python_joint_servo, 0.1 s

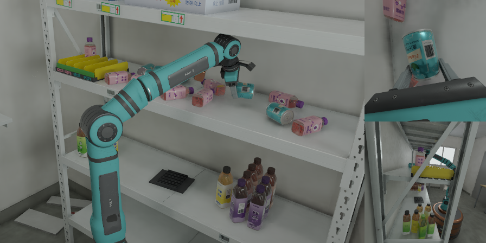R joints 37 -8 77 10 83 -134, 536 -312 582, 47 -14 -87, -88 -17 -44, 66. Base. Camera -874 -625 1043, 85 33 -40, 38 -92 5
arm.servo_j([0.650, -0.132, 1.343, 0.175, 1.450, -2.338])
arm.gripper.move(0.066)
base.move(0.000, 0.000, 0.000)

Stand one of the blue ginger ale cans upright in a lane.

arm.servo_j([0.647, -0.133, 1.342, 0.184, 1.441, -2.327])
arm.gripper.move(0.056)
